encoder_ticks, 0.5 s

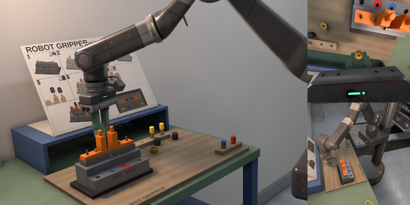R joints -27 58 52 0 70 26, 680 241 972, 0 0 -100, -2 100 0, 24. Torso joints 515. Base. Camera -28 998 1308, 55 -80 -25, -83 -55 -6
1742,2707,2640,2047,2842,2343,24,515,0,0,2048

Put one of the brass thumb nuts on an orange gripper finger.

1699,2673,2622,2047,2897,2141,0,515,0,0,2048
